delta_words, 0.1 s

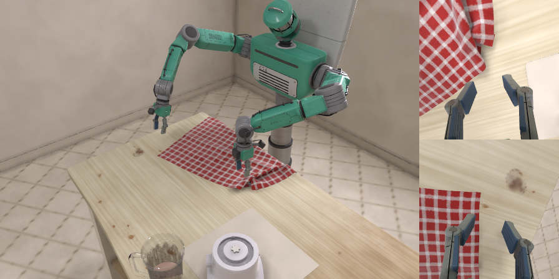R -270 1007 1511, -18 97 -17, -70 0 71, 45. L 118 1006 1182, 0 100 0, 52 0 -85, 44. Base. Camera 2040, -1 58 81, 100 2 0

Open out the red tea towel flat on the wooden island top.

R right 7 down 33 near 42 tipnear 3 ccw 4 tipleft 3 close 5 L right 21 down 31 away 9 cw 13 close 4 B500500500
